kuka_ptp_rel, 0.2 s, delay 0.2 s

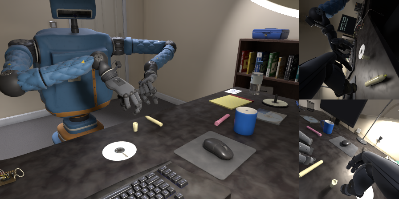R joints 88 20 -73 100 45 -78 67, 607 16 108, 0 17 -99, 98 21 4, 46, tips 17 16 124, 26 78 124, 6 78 124, -13 40 67. L joints 100 63 -106 129 8 -29 38, 568 158 97, 68 -6 -73, -30 89 -35, 23, tips 17 -19 124, 26 -73 125, 6 -44 75, -13 -40 67. Torso joints 206. Camera 1236 -378 407, -74 58 -33, 62 79 -1

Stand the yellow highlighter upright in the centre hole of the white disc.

R: PTP_REL {A1 0.01, A2 -0.91, A3 -1.55, A4 -0.97, A5 -0.42, A6 0.99, A7 0.97}
R: GRIP(45.9)
L: PTP_REL {A1 -1.54, A2 -0.87, A3 -0.16, A4 -2.01, A5 -1.74, A6 1.82, A7 -1.25}
L: GRIP(22.3)
